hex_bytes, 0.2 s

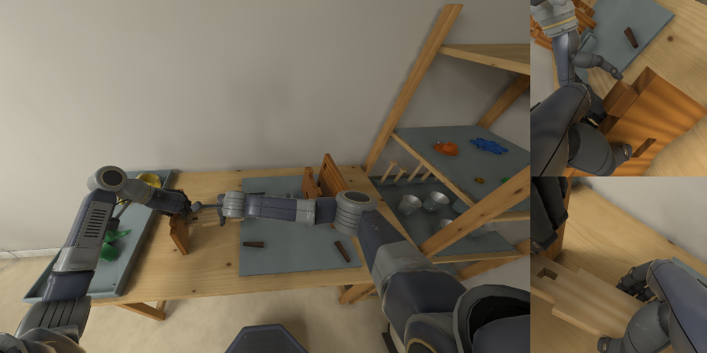R -168 581 384, -24 97 -6, -24 0 97, 55, tips 15 12 124, 21 82 126, 4 82 125, -12 82 122, -27 81 109. L -298 532 349, -5 98 20, -100 -4 -6, 12, tips 14 -32 124, 18 -60 126, 3 -59 125, -14 -57 122, -29 -54 109. Base. Camera 1496, 0 70 72, 100 0 0

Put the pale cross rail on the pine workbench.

81E7F980F800800800950800800800800800800800800800800800800800800800800800800800800800FEF800800800800800800800800800800800800800800800800800800
